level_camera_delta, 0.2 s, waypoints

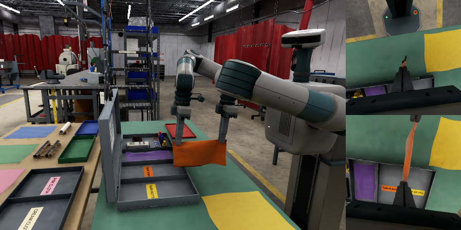R 30 354 936, -8 100 -1, 19 0 -98, 3. L 227 353 971, -8 100 -1, 18 0 -98, 2. Base. Camera 537, 0 24 97, 100 -2 0

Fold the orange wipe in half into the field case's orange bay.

R461496479499500505501 L460497482500500504501 B500500500
